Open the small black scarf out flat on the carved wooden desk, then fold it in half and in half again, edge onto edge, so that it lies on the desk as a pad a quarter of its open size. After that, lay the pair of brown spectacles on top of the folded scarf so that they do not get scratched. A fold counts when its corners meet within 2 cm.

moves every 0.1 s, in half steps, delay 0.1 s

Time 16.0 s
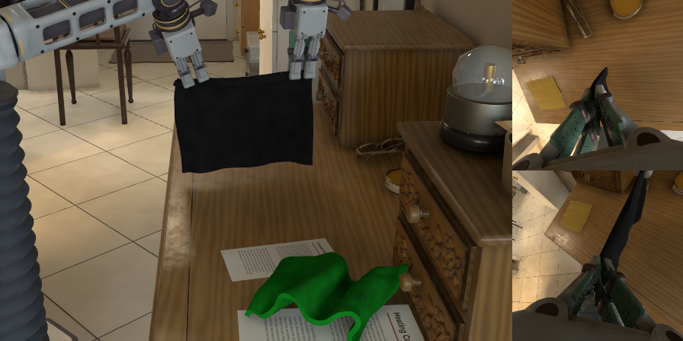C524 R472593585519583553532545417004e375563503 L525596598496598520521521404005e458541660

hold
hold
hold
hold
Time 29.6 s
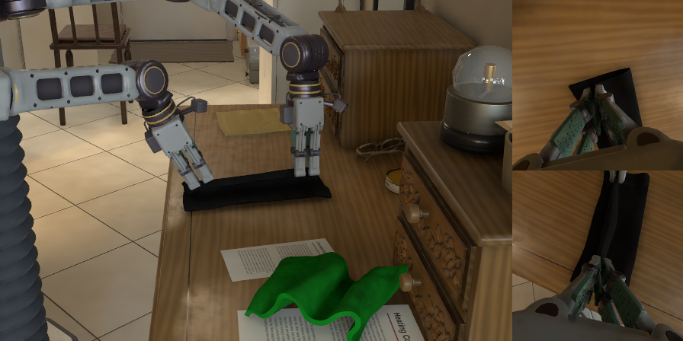C524 R473641572542589517518510402004e372574499 L527644586503599483518483403005e457558665

hold
L497496505
L496496511
R495496505500500500518 L495494517500500500517
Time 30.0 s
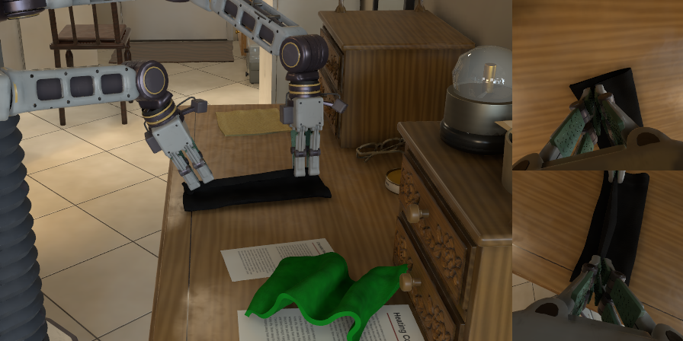C524 R473641572542589517518510402004e372574499 L527645587503599483518483403005e457558666

R493494516 L494492522
R493496524500500500539 L492494522500500500537
R495496526 L491496524
R496496519 L493496518
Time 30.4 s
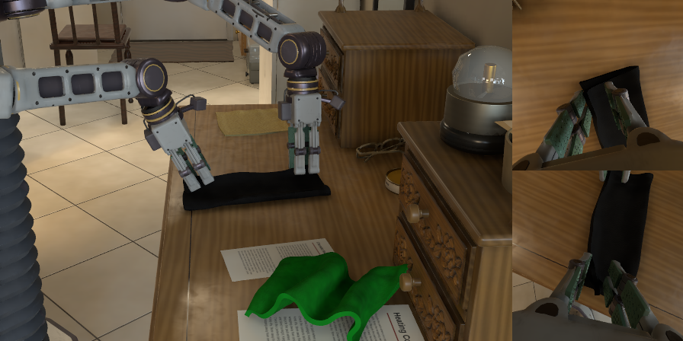C524 R473641576542589517518510402042e372574500 L526644592503599483518483403043e455558669

R496496509 L496496509
hold
hold
hold
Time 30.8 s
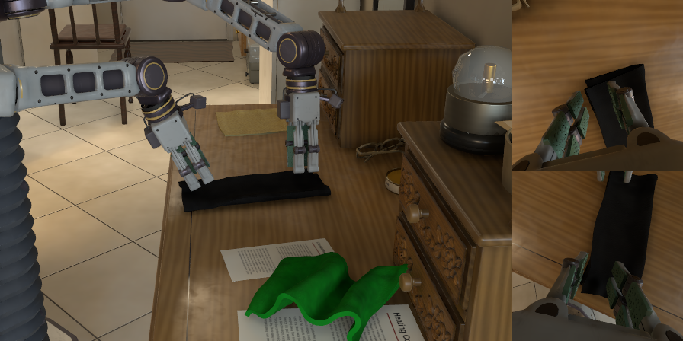C524 R472641577542589517518510402044e373574502 L526644593503599483518483403044e454559671

hold
L498496498
R498496500
hold
hold
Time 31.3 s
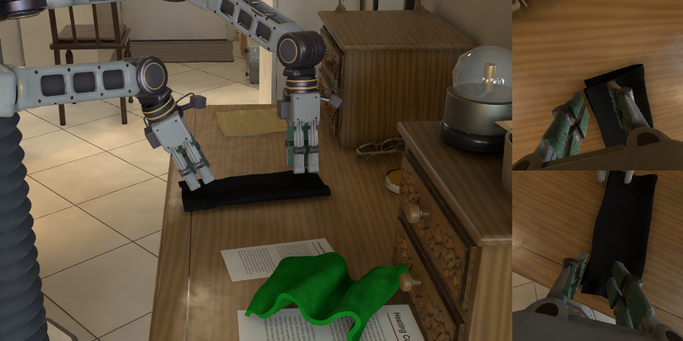C524 R472641578542589517518510402044e373574502 L526644593503599483518483403044e455559671

hold
R496494503 L496492501
R497488505 L497488505
R495476507 L497478507
R496466509 L496466509
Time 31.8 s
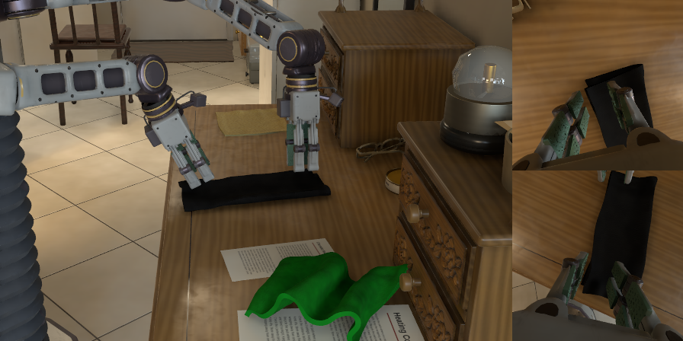C524 R472640578542589517518510402044e373574502 L526643594503599483518483403044e454559671

R496450509 L494446509
R493438506 L496438509500498500500
R482444493 L496450503503484504500
R469462478 L498474498506470507503
